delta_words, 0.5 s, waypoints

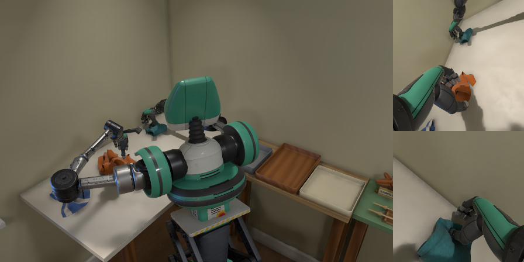R -293 1036 1803, -15 99 9, -85 -17 51, 37, tips 15 19 124, 21 71 126, 4 71 125, -13 70 121, -28 72 109. L -347 939 1371, 0 100 0, 8 0 -100, 54, tips 15 -12 124, 21 -81 125, 4 -82 125, -13 -82 122, -28 -84 109. Base. Camera 1072, 0 51 86, 100 0 0

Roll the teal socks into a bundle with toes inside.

R right 0 close 3t501503501i500499500m500500500r500500500l500500500 L right 0 close 1t500500500i500500499m500500500r500500499l501500500 B500500500
